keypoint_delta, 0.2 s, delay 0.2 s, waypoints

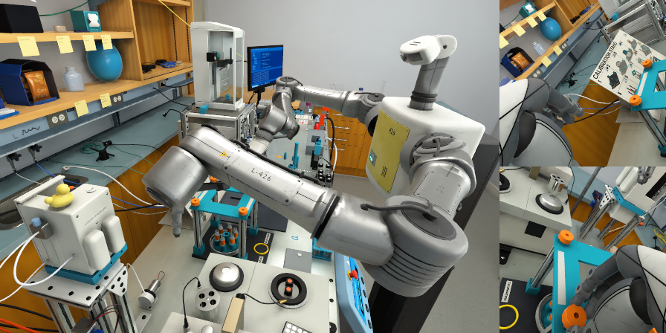R 32 482 819, 2 100 -3, -66 -1 -75, 17, tips 16 34 134, 26 69 135, 7 65 134, -11 47 60. L -168 380 505, -12 96 24, 44 26 -86, 104, tips 9 10 133, 25 -112 135, 6 -113 135, -11 -113 131. Base. Camera 731, 1 46 89, 100 -3 0

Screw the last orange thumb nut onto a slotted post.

R499506502493500487512500508t499520493i498487496m500494498r500500500 L500500500501499499500500499t500500500i500500500m500500500 B500500500
